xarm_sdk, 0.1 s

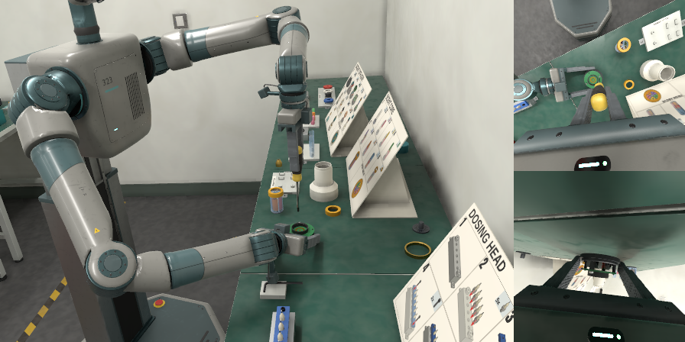R 601 47 18, 8 90 -44, -100 9 0, 91. L 592 79 228, 0 0 -100, 0 100 0, 29. Base. Camera 963 -1026 780, -37 82 -44, 93 37 -9
right.set_servo_cartesian([600.8, 46.5, 17.8, -179.4, 64.1, -94.6])
right.set_gripper_position(605)
left.set_servo_cartesian([591.8, 79.0, 228.3, 179.8, 0.0, 179.9])
left.set_gripper_position(190)
base.move(0.0, 0.0, 0.0)

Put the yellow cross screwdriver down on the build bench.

right.set_servo_cartesian([600.9, 46.9, 16.9, -179.7, 63.8, -94.7])
right.set_gripper_position(541)
left.set_servo_cartesian([591.2, 79.1, 226.7, 179.8, -0.1, 175.0])
left.set_gripper_position(0)
